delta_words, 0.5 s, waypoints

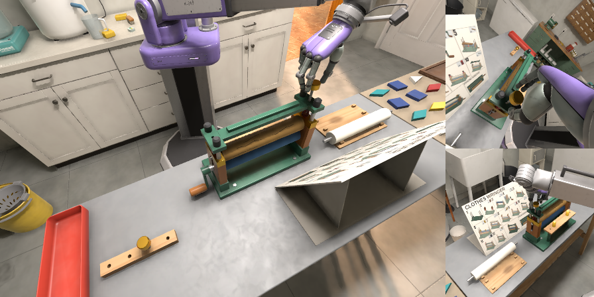R 221 307 474, 0 100 0, -89 0 -45, 46, tips 15 17 122, 24 78 123, 6 79 123, -9 31 78, -18 32 70. Base. Camera 586, -6 76 65, 100 7 0

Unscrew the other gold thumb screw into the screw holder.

R right 0 tipaway 0 close 15t500508500i500491500m500491500r500499499l500500501 B500500500
